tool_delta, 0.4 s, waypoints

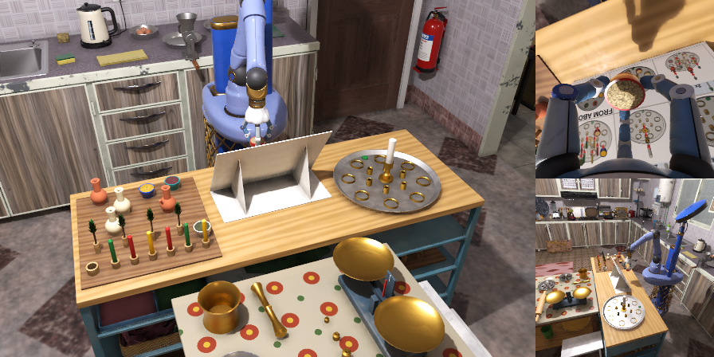R -37 1001 1604, 0 100 0, 89 0 -45, 51, tips 0 -33 147, 29 16 146, -30 17 146. Base. Camera 1176, 0 59 81, 100 0 0

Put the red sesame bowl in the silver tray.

R611597518499501510485t500511497i486493495m514493496 B500500500
